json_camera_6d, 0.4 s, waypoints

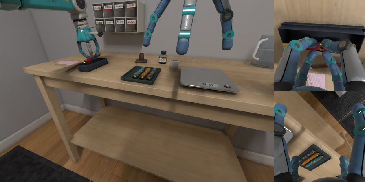R 89 -94 220, 0 88 47, -94 -16 30, 126, tips 0 -73 123, 72 0 123, 0 72 123, -72 0 123. L -228 -179 579, 8 78 63, 42 54 -73, 17, tips 0 15 123, 15 0 124, 0 -15 124, -16 0 124. Head 20 28. Camera 175, 0 -88 -47
{"right": {"position": [0.089, -0.094, 0.220], "rotation": [-0.342, 0.441, -0.830, -0.940, -0.161, 0.302], "gripper": 0.126, "thumb": [0.000, -0.073, 0.123], "index": [0.072, 0.000, 0.123], "middle": [0.000, 0.072, 0.123], "ring": [-0.072, 0.000, 0.123]}, "left": {"position": [-0.228, -0.179, 0.579], "rotation": [0.903, -0.320, 0.285, 0.422, 0.544, -0.725], "gripper": 0.017, "thumb": [0.000, 0.015, 0.123], "index": [0.015, 0.000, 0.124], "middle": [0.000, -0.015, 0.124], "ring": [-0.016, 0.000, 0.124]}, "head": [0.349, 0.489]}

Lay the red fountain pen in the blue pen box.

{"right": {"position": [0.089, -0.094, 0.220], "rotation": [-0.342, 0.442, -0.829, -0.940, -0.161, 0.302], "gripper": 0.126, "thumb": [0.000, -0.073, 0.123], "index": [0.072, 0.000, 0.123], "middle": [0.000, 0.072, 0.123], "ring": [-0.072, 0.000, 0.123]}, "left": {"position": [-0.227, -0.160, 0.590], "rotation": [0.903, -0.320, 0.287, 0.423, 0.542, -0.726], "gripper": 0.002, "thumb": [0.000, 0.005, 0.119], "index": [0.002, 0.000, 0.117], "middle": [0.000, -0.002, 0.117], "ring": [-0.004, 0.000, 0.117]}, "head": [0.346, 0.490]}
